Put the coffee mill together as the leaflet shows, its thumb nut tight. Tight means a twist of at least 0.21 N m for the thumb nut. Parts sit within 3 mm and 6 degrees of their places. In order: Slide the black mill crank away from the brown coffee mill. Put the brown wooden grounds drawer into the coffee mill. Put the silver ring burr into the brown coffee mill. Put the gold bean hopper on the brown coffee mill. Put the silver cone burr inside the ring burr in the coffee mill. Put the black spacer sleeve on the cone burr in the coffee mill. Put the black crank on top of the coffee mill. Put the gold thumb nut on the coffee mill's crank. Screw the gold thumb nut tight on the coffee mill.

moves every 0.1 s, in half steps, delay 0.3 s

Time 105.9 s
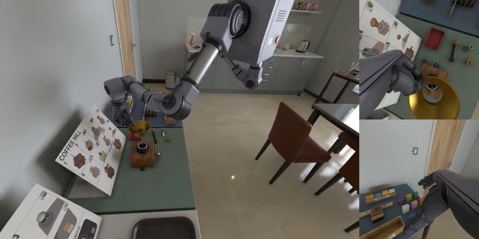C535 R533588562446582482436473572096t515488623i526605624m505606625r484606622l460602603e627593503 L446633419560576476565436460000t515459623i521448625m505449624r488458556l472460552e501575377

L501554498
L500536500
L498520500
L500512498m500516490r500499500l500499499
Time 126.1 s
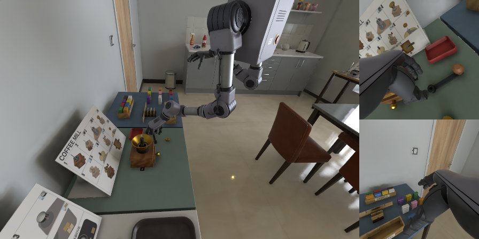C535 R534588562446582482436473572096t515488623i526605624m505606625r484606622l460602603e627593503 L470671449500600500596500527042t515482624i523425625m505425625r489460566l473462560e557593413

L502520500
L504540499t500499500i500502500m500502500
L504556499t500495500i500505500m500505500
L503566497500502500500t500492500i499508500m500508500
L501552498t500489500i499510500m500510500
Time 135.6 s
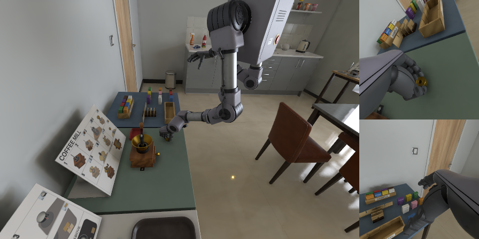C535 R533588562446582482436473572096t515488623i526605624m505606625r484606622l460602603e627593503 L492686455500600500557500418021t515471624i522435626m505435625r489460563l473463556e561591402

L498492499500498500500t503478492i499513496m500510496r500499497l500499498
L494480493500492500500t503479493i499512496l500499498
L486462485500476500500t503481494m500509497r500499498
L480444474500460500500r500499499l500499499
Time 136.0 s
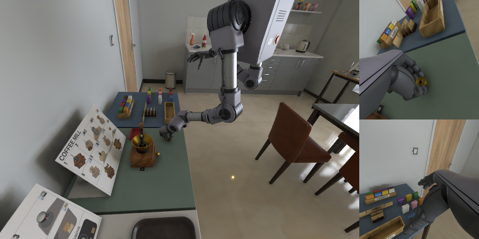C535 R533588562446582482436473572096t515488623i526605624m505606625r484606622l460602603e627593503 L492686456500600500557500418021t514471624i522435626m505435625r489460559l473462554e561591402

L471424464500442500500t503480493m500510496r500499499l500499499
L462410453500426500500t502479493r500498499
L458404450500418500500l500499499
L455400447499412502500t503477492i499513496
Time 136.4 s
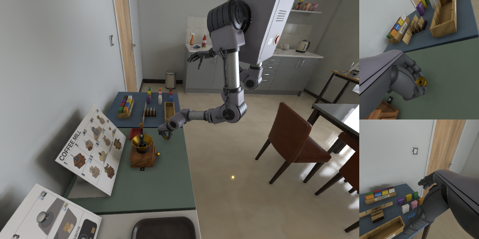C535 R534588562446582482436473572096t515488623i526605624m505606625r484606622l460602603e627593503 L489678452500600500570500429022t515471624i522435626m505435625r488458557l473461552e565589399

L452398444499410502500t503476492m500511496
L454404443498412500500
L449406442498410500500
L448420444498412500500t503477492
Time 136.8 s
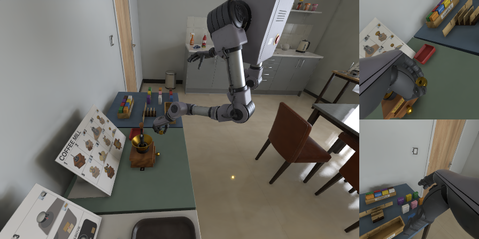C535 R534588562446582482436473572096t515488623i526605624m505606625r484606622l460602603e627593503 L480657441501600501598500481021t514471624i522435625m505435625r488457556l472460551e571586396

L445444441498414499500
L444468437498418499500
L449492438496430499500
L459510448496444499500
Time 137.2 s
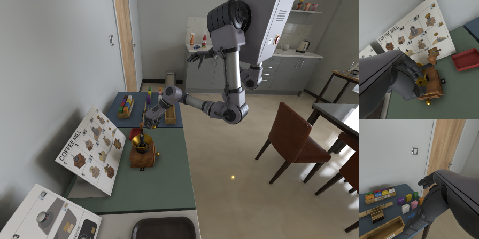C535 R534588562446582482436473572096t515488623i526605624m505606625r484606622l460602603e627593503 L470638429500600501589500545021t514471624i522435625m505435625r488457556l472460551e562589396

L474516467498464499500
L484512483498480499500
L492506492
L497502497500498500500
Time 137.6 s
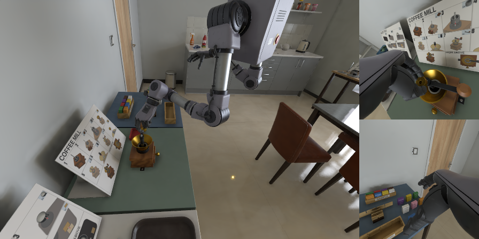C535 R533588562446582482436473572096t515488623i526605624m505606625r484606622l460602603e627593503 L459635416500600501554500584021t514471624i522435625m505435625r488457556l472460551e542591392

L500500500
hold
hold
hold
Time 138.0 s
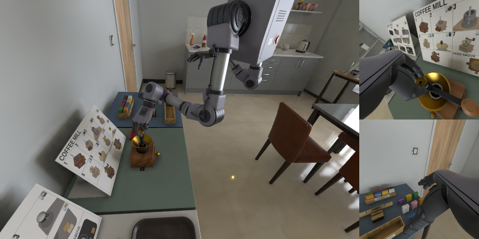C535 R533588562446582482436473572096t515488623i526605624m505606625r484606622l460602603e627593503 L457637414500600500546500589021t514471624i522435625m505435625r488457556l472460551e538591391

L500502500t503478493
L500502500500500498500
L500504500501500498500
L498508499
L500514498
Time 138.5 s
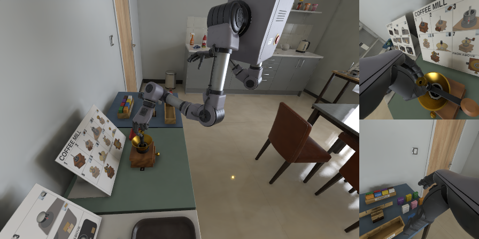C535 R534588562446582482436473572096t515488623i526605624m505606625r484606622l460602603e627593503 L457637414500600500546500589021t514471624i522435625m505435625r488457556l472460551e538591391

L500516500
L500514500
L498510500500506500500
L500506500500538500500
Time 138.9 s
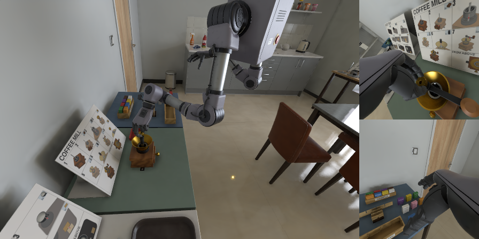C535 R533588562446582482436473572096t515488623i526605624m505606625r484606622l460602603e627593503 L457639414501600501546499589021t514471624i522435625m505435625r488457556l472460551e538591391

L500506500500574498500t504478493i499511497m500509496
L500506500500598500500
L500506500502608500500
L500504500502614500500t503476492
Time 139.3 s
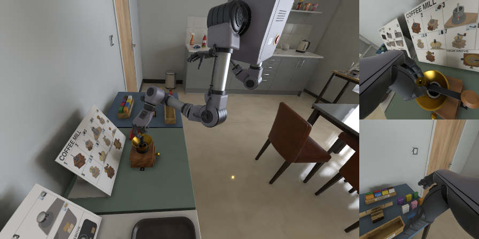C535 R533588562446582482436473572096t515488623i526605624m505606625r484606622l460602603e627593503 L457641414501600500562499578021t514472624i522436625m505436625r488457556l472460551e540590390

L500504500502612500500t503475492
L502504500502612500500i499511497
L502504500502612500500
L502506500502604500500
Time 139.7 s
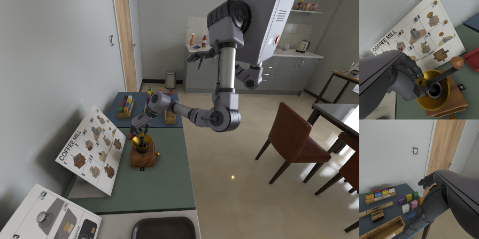C535 R534588562446582482436473572096t515488623i526605624m505606625r484606622l460602603e627593503 L457641414502600498600498509021t515473624i522437625m505437624r488457556l472460551e544580368

L502506500502594500500t502475492
L500504498502586500500
L500504498500576500500
L500506498500572498500t501476492m500507498
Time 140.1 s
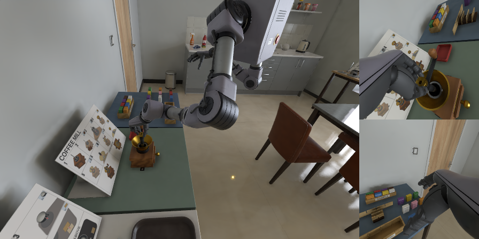C535 R533588562446582482436473572096t515488623i526605624m505606625r484606622l460602603e627593503 L458641414500600498576498435021t516473624i522437625m505437624r488457556l472460551e530560348

L499506496500570498500
L499504496500572498500
L500504498500574500500
L500504498500582500500
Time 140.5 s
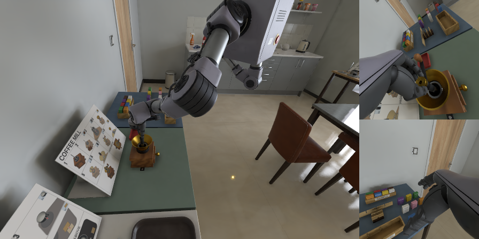C535 R533588562446582482436473572096t515488623i526605624m505606625r484606622l460602603e627593503 L458641414499600498528498404021t516473624i522436626m505437624r488457556l472460551e512546344

L500504498500596498500
L500504498500608498500
L498504499500612500500t500478493
L498504500498610500500
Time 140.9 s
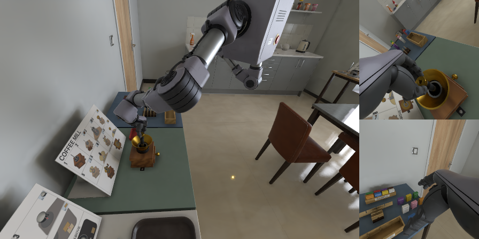C535 R534588562446582482436473572096t515488623i526605624m505606625r484606622l460602603e627593503 L458641414498600499470498405021t516472624i522435626m505436625r488457556l472460551e502547348

L498504500498602499500
L498504500498580499500t501479494
L499504502498542499500
L500504502498514500500t502480494
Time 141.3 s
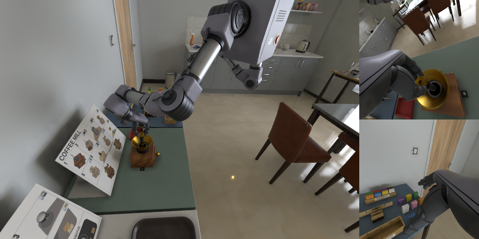C535 R533588562446582482436473572096t515488623i526605624m505606625r484606622l460602603e627593503 L458641413498600501410498456021t515471624i522435626m505435625r488457556l472460551e501566365

Li499512496
hold
L500504502500502500500t501488497i500507498m500505498
L500504502500506500500t500498500i500501500m500501500
